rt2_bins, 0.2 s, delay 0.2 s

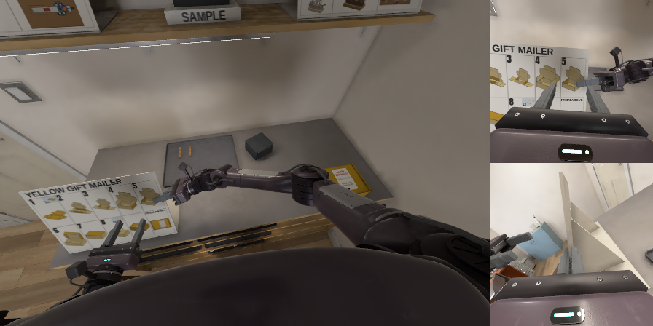R 420 281 967, -14 97 -19, 87 3 -48, 3. L 314 320 1028, 97 -6 -23, -6 -100 0, 60. Base. Head -9 54. Camera 126 -7 1551, 57 -9 -81, -15 -99 0

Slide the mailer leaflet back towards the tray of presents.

0 129 106 129 128 128 128 252 128 128 128 128 128 128 115 128 128 128 128 128
